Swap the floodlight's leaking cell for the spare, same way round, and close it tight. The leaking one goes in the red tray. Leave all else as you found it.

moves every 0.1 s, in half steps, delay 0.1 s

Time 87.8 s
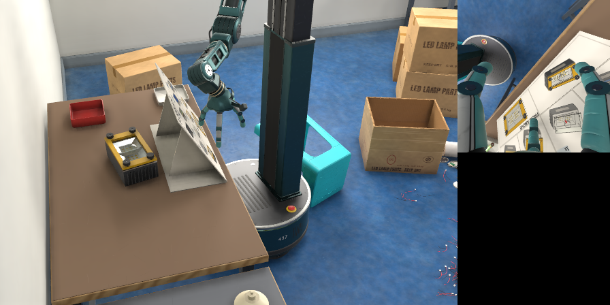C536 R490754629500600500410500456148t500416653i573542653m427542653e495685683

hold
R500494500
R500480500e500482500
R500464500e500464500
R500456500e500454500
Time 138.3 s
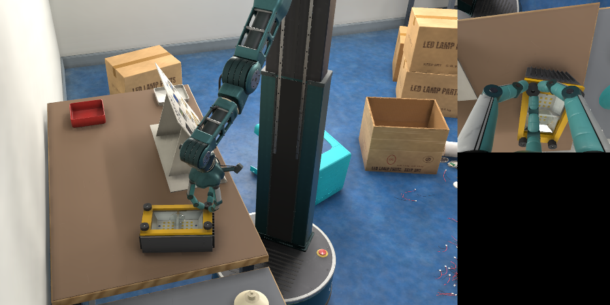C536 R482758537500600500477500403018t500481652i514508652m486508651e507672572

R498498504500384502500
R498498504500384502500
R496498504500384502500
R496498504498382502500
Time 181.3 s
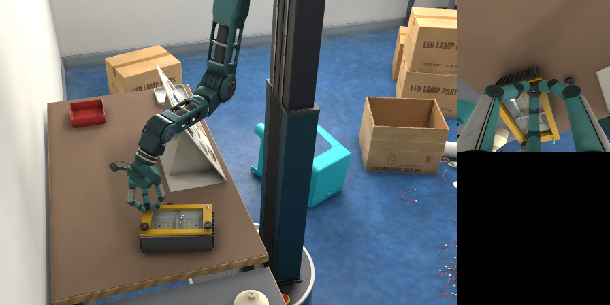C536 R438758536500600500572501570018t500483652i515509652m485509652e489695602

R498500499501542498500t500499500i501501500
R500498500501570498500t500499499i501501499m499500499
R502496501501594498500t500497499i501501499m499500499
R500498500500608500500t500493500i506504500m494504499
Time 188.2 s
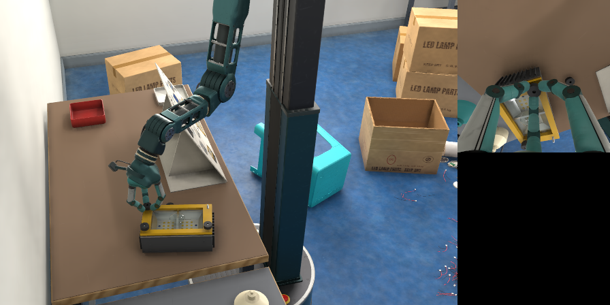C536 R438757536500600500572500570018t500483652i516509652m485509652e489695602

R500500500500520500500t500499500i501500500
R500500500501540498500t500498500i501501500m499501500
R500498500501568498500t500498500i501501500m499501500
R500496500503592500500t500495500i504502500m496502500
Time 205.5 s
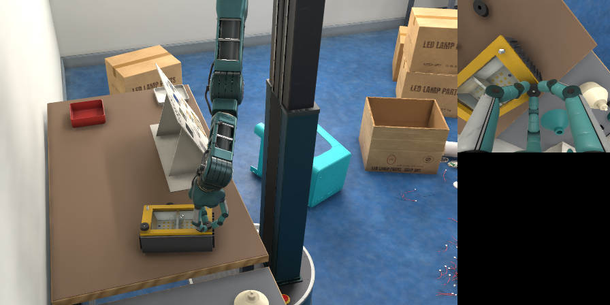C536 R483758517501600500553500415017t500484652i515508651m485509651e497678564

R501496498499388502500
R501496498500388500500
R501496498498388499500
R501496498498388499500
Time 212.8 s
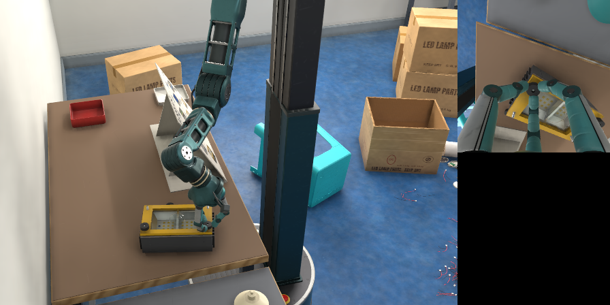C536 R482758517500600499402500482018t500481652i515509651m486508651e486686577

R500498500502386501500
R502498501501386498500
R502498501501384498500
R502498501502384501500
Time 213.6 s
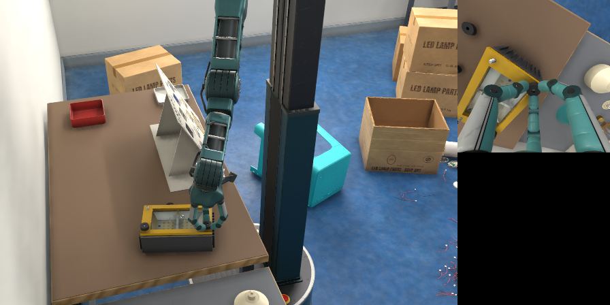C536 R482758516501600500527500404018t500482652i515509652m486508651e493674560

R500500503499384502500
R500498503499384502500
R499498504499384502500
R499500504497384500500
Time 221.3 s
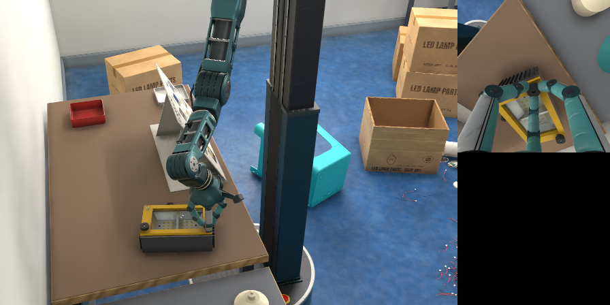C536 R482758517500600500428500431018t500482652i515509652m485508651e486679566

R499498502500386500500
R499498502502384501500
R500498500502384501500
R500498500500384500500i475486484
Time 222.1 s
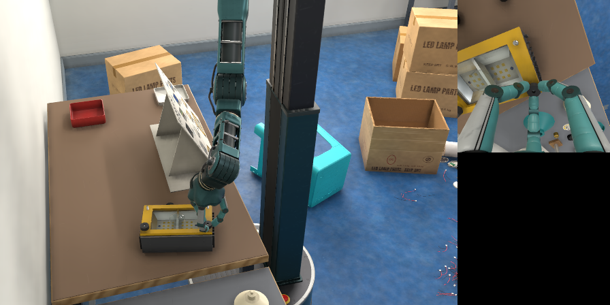C536 R483757517501600500576499435018t500483652i515509652m485509651e498681567

R499500502499384502500
R499500502499384502500
R499498502499384502500i475487483
R499500502500384500500i475487483
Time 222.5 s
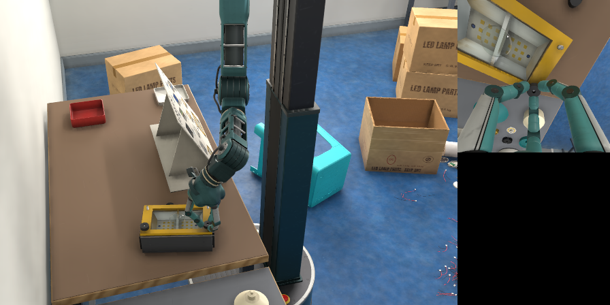C536 R483757517500600500599500512018t500483652i515509652m485509652e500690582

R499500502500388500500i475487483
R500500503498390499500i475487484
R499500502498402499500i475487484
R499500502498418499500i475487484
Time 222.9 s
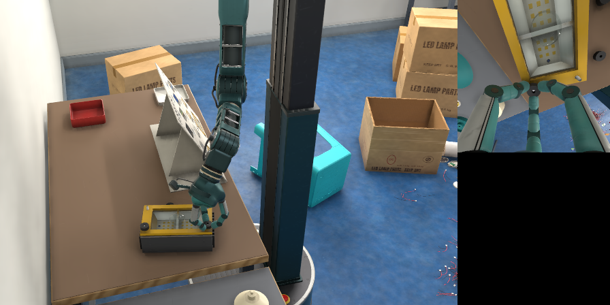C536 R483757517500600501560500580018t500483652i515508652m485509652e499695595

R500502500498448499500i475488484
R500502500498478499500i475488484
Ri475488484
R500500500500500497500i474488484m521489488
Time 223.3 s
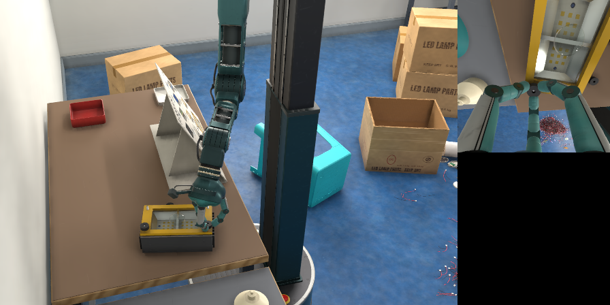C536 R482757517499600500532500595018t500483652i515508652m485509652e498696599

Ri474488484
Rt500514493i478490487m517491491
Rt500511495i482493491m513493494
Rt500505498i492497497m506497498
R500502500500504500500t500500499i499500500m501500500
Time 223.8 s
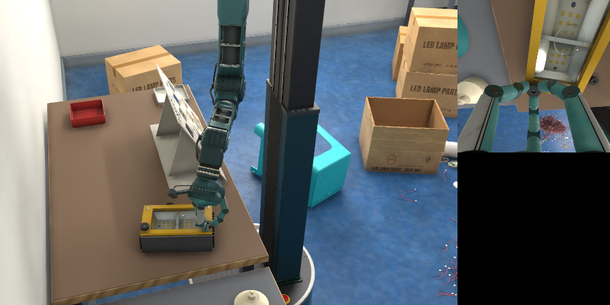C536 R482757517500600500533500595019t500482652i515509652m484509652e498696599

R500502500500518500500t500499500i501500500m500500499
R500500500500534500500t500499499i501501499m499501499
R500500503501562498500t500498500i501501500
R500496500501590498500t500497500i503502500m497502500
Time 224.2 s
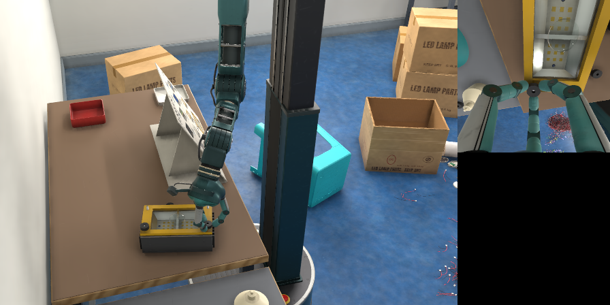C536 R482757517500600500548500587023t500480652i517510652m483510652e498695598

R500496500502606501500t500492500i507504500m492504500
R501496498500612503500t500492500i507504500
R501498498502616501500t500496501m496502501
R500500497500616500500
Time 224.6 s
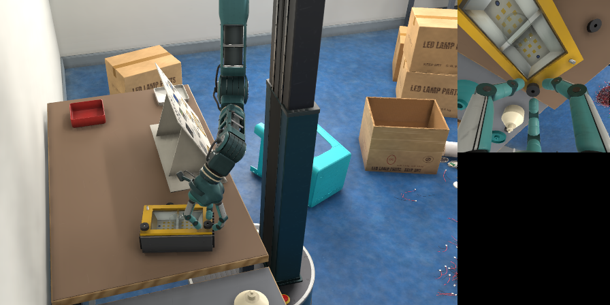C536 R483757517500600500595500530038t500472652i523513652m476514652e500693590

R500500497502616501500
R500500500502616501500
R500498500501614498500
R500498500501614498500
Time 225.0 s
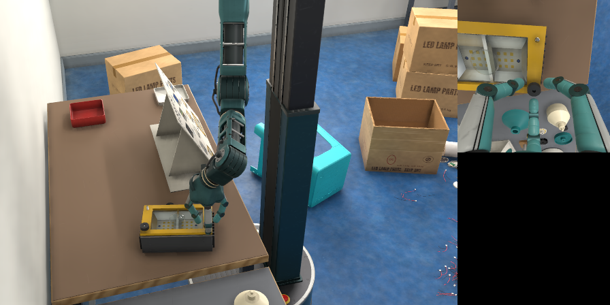C536 R483757517500600499586500449039t500472653i524514653m476514653e500686574

R498498499503616500500
R498500499503614500500
R500500500501614498500
R499498502501616498500
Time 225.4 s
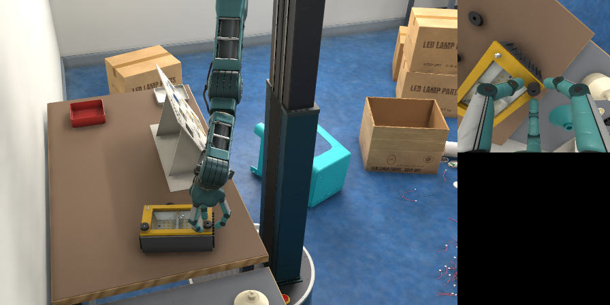C536 R483757517499600501521501402039t500472653i524514653m476514653e495675561

R499498502500616500500
R499500502500614500500
R499502502500614500500
R498500499497616500500
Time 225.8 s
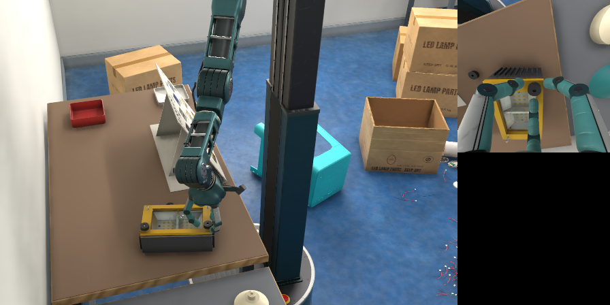C536 R483757517500600501442501419039t500472653i524514653m476514653e488674560

R500500500497616500500
R500500503497616500500
R499500502497614500500
R499500502497614500500
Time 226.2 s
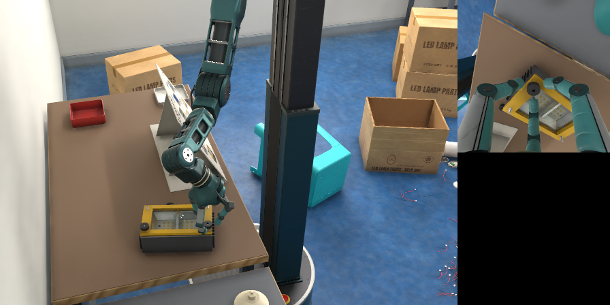C536 R482757517500600501401500488039t500472653i524514653m476514653e486684573

R500500500498614499500
R502502501500616500500
R502502501499616502500
R502500501499614502500
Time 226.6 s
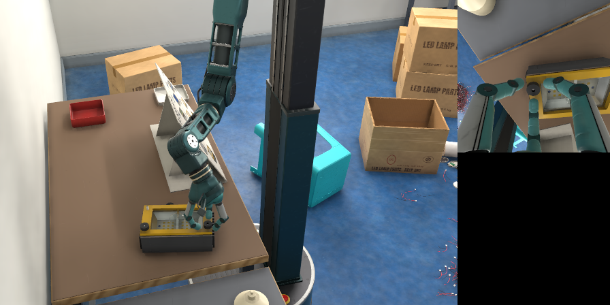C536 R482757517500600501425499566039t500472653i524514653m476514653e490692588

R500502500499602502500
R500504500499584502500
R500506500499556502500
hold
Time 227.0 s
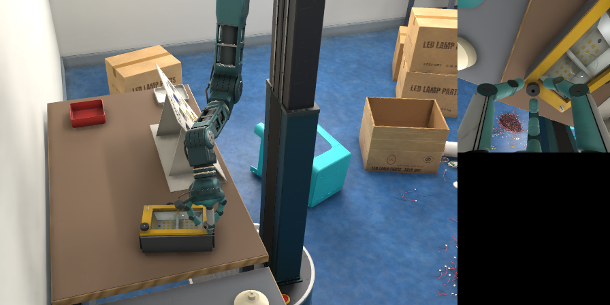C536 R483757517501600501483500599039t500472653i524514653m476514653e495695597

R500502500499506502500
R500500500
Rt500501500i499500500m501499500
Rt500506500i495497500m505497500
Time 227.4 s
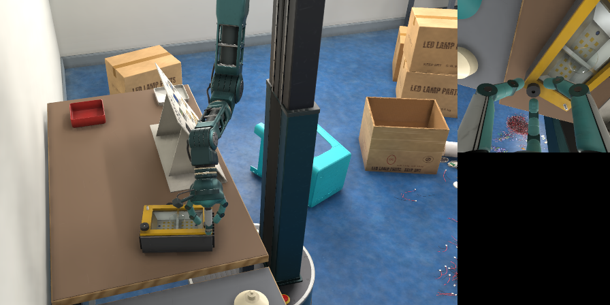C536 R482758517500600500489500599039t500472653i524514653m476514653e496695599

hold
Rt500506500i495497500m505497500
Rt500506500i495497500m505497500
Rt500506500i495497500m505497500
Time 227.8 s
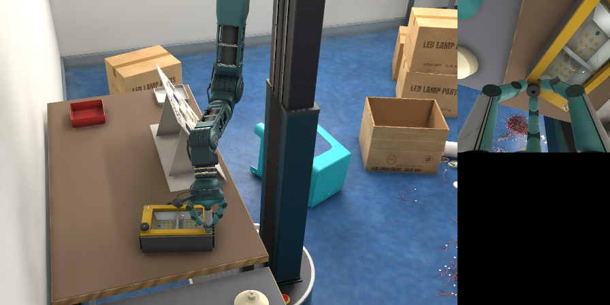C536 R482758517500600500489500599027t500479653i519511653m481511653e496695599

Rt500501500i495497500m505497500
Rt500500499i495497500m501499499
Rt500508497i493496497m508495496
R500500500t500516493i485491490m516490490
Rt500517492i483490489m519489489
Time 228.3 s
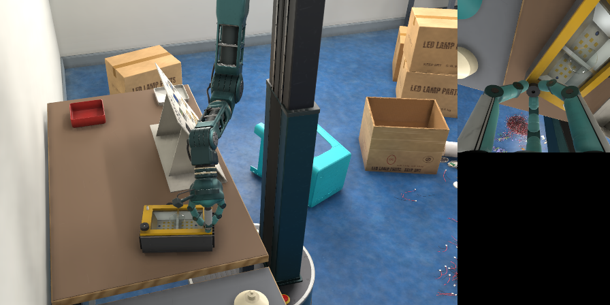C536 R482757517500600500489500599020t500481653i515509653m484509653e496695598

R500500500500488500500
R502498501500468500500t500515493m518489490
R500498503500440500500m518489490
R499498502500410500500m517490490
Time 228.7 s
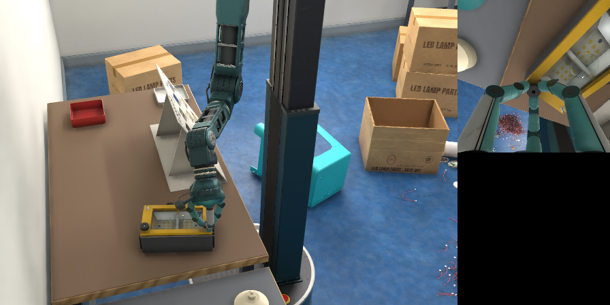C536 R483758517500600500474500596018t500482653i515509652m485509652e495695598

R499498502500390500500t500516492i482490489m518489489
R499498502501384498500t500518491i480488487m520488487
R499498502501384498500t500520490i478487486m522486486
R499498502501384498500t500521489i477486485m523486485
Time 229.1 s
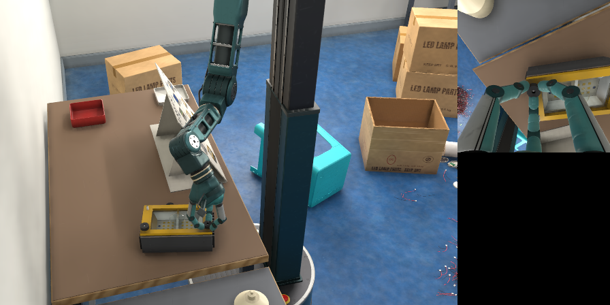C536 R483758517499600500414500550018t500483653i515509652m485509652e490692589

R499498502501386498500m523486485
R499498502502384501500
R499498502502384501500
R499498502503386500500
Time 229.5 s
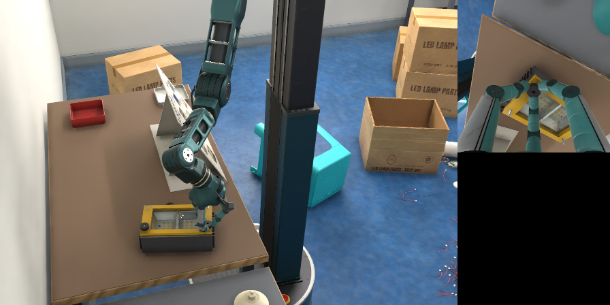C536 R483758517499600499405499470018t500483653i515509652m485509652e486684575

R497498500503386500500
R497498500500384500500
R499498502500384500500
R500498500500384500500
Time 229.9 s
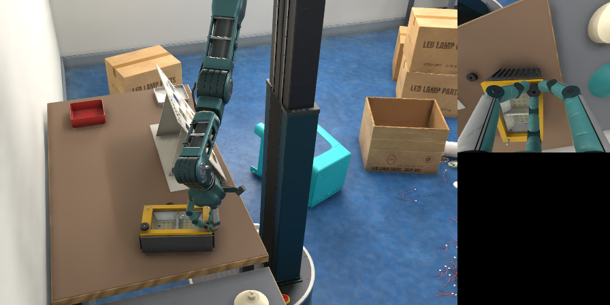C536 R483757517500600500458500409018t500483652i515509652m485509652e487675561

R500498500502386501500
R498498499499386502500
R500498500499386502500
R500498500499384502500
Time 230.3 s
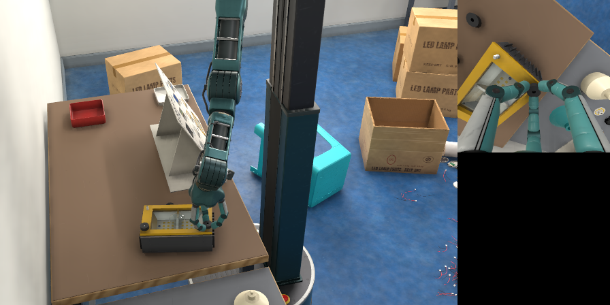C536 R483757517501600500539499408018t500483652i515509652m485509652e494676561

R500498500500384500500
R500498500500384500500
R500498500499386502500i477486484m523486485
R502500501499384502500
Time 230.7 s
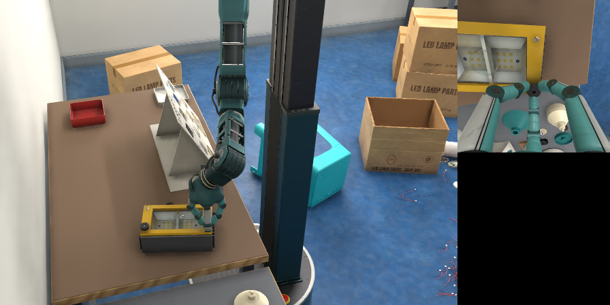C536 R482757517501600500594499467018t500483652i515509652m485509652e500685574

R502502501499384502500
R500502503500386500500
R500502503500388500500
R500500503500388500500
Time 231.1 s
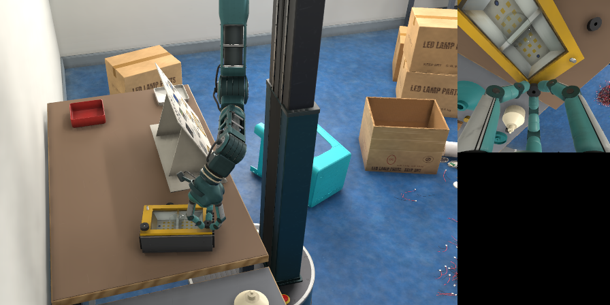C536 R483757517500600501588499547018t500483652i515509652m485509652e500693589

R500502503498398499500
R499502502498414499500
R499502502498442499500
R502498501498472499500
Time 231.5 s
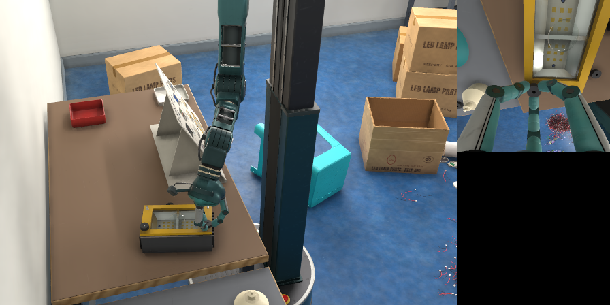C536 R482757517499600500538500592018t500483652i515509652m485509652e498695598

R502496501
R502494501
R499494502
hold
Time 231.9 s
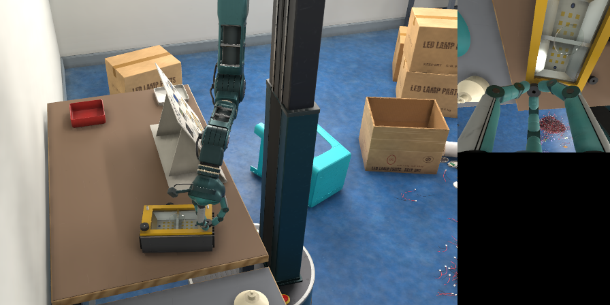C536 R483756517500600499532501595018t500483652i515509652m485509652e498696599

hold
hold
R500482500
R504464501502502501500
R522458508502506501500
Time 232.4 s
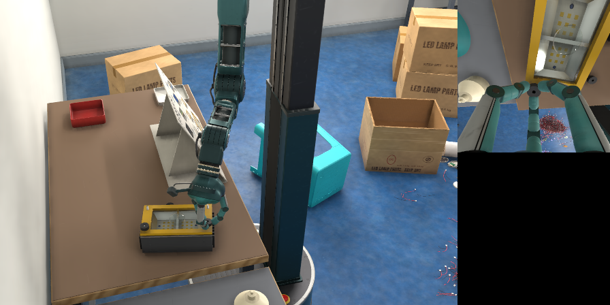C536 R482755517500600500532500595018t500483652i515509652m485509652e498696599

R544470516500512500500
R565512522501516498500
R572556523501520498500
R566590521500518500500
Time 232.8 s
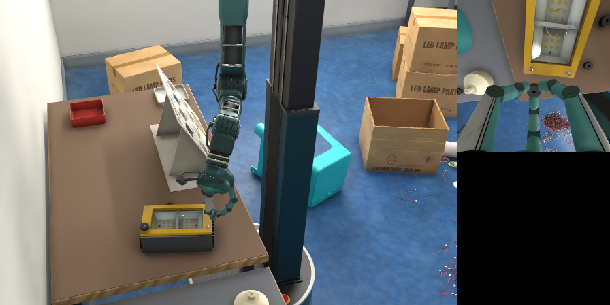C536 R491750519500600500539500592018t500483652i515509652m485509652e500696602

R551602516500514500500
R534594512500510500500
R521578507
R510554503
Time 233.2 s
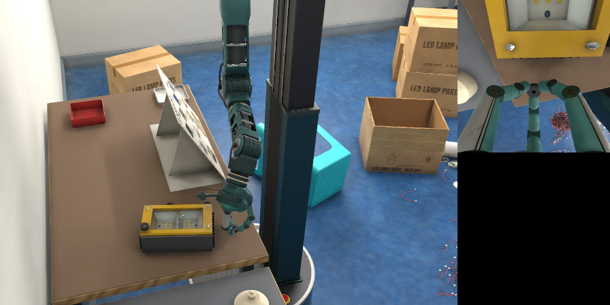C536 R502769523500600501549500587018t500483652i515509652m485509652e503696602

R503534503
R502516501
hold
R500500500
